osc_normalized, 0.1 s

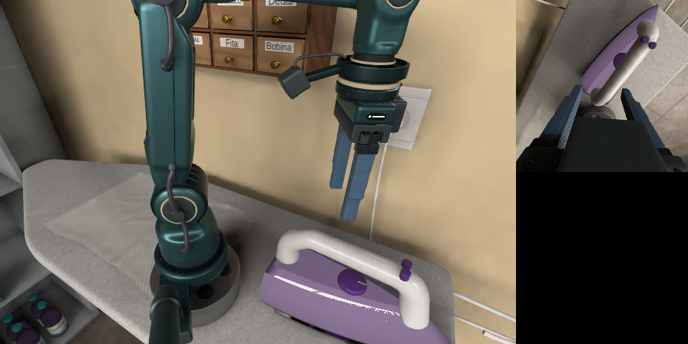R 211 -61 1085, 0 1 -100, -27 -96 -1, 56. Camera 23 -314 1307, 22 81 -54, 97 -26 0

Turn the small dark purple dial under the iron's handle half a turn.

[0.022, -0.067, -0.039, 0.006, 0.001, -0.056, -0.40]
